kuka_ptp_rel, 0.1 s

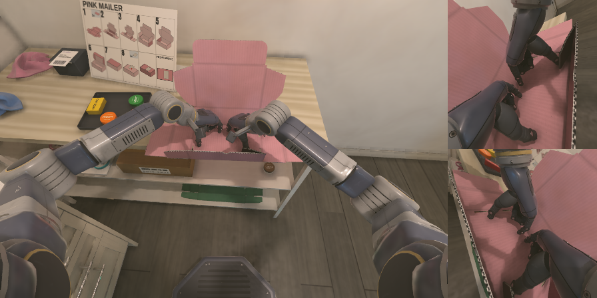R joints 32 49 -75 88 37 -64 17, 538 -46 21, 0 0 -100, 85 52 0, 70, tips 14 -11 123, 15 106 124, 6 43 74, -10 40 66, -22 39 60. L joints 33 62 -85 78 65 -51 -6, 556 52 16, 0 0 -100, -65 76 0, 53, tips 15 0 125, 15 -93 125, 6 -44 74, -10 -40 66, -22 -39 60. Torso joints 586. Base. Head 0 55. Camera 103 0 596, 57 0 -82, 0 -100 0

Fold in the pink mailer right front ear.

R: PTP_REL {A1 0.85, A2 -0.21, A3 0.00, A4 0.04, A5 0.43, A6 1.14, A7 -1.32}
R: GRIP(71.8)
R: SET_thumb({thumb_x 0.5, thumb_y -1.2, thumb_z 0.0})
L: GRIP(38.5)
L: SET_thumb({thumb_x -0.1, thumb_y -0.2, thumb_z -1.1})
